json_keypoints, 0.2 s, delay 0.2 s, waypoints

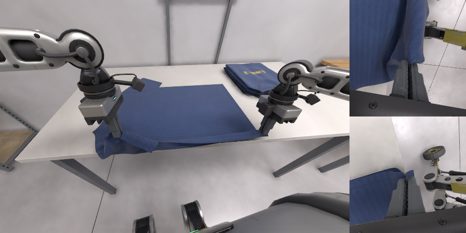R 296 -412 54, -21 3 -98, -96 16 21, 4. L 356 91 131, -17 3 -98, -97 16 18, 3. Base. Head -14 46. Camera 118 -20 404, 68 -17 -72, -25 -97 0
{"right": {"points": [321.1, -415.7, 171.0, 307.8, -413.7, 51.2, 284.9, -409.8, 56.1]}, "left": {"points": [377.1, 87.9, 248.6, 345.0, 93.4, 132.5, 367.6, 89.6, 128.5]}, "base": [0.0, 0.0, 0.000], "head": [-0.248, 0.799]}

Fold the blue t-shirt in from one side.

{"right": {"points": [322.1, -415.3, 171.3, 307.3, -412.9, 51.8, 286.9, -409.4, 56.3]}, "left": {"points": [379.1, 87.4, 250.6, 348.0, 92.7, 134.4, 368.6, 89.3, 130.6]}, "head": [-0.248, 0.797]}
